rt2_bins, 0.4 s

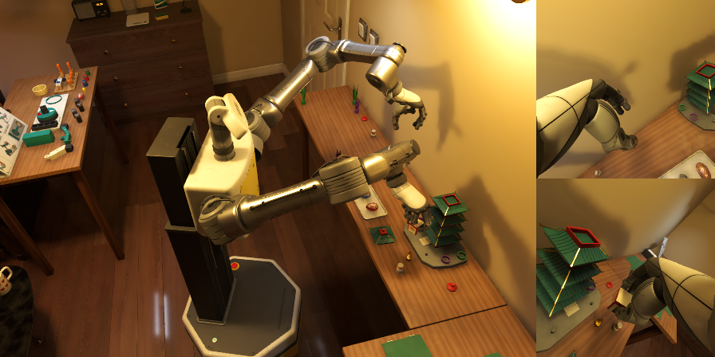R 669 -41 950, 12 -13 -99, 70 -70 17, 29, tips 15 28 134, 26 73 135, 7 74 135, -11 46 60. L 637 249 1123, 0 0 -100, -96 -28 0, 51, tips 13 -17 134, 26 -84 136, 7 -84 135, -11 -43 71. Base. Camera 424 -972 1995, -17 71 -68, 98 16 -8

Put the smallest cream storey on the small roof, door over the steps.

0 146 131 163 128 128 187 219 128 128 128 128 128 128 128 128 128 128 128 128 128 128 128 128 128 128 130 128 128 128 128 128 128 128 128 128 128 128 128 128 128 128
